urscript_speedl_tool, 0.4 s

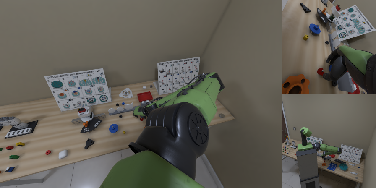R -2 651 326, 16 97 16, -91 8 40, 38, tips 15 20 125, 24 73 125, 7 74 126, -10 40 66. Base. Head -58 50. Camera 711, 0 77 64, 100 0 0

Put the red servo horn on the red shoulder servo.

speedl(in_tool([0.001, -0.010, 0.009, 0.01, -0.01, 0.02]), a=5)
rq_move(154)
set_thumb([0.000, 0.000, 0.000])
set_index([0.000, 0.000, 0.000])
set_middle([0.000, 0.000, 0.000])
set_ring([0.000, 0.000, 0.000])
set_base([0.000, 0.000, 0.000])
set_head([0.00, 0.00])
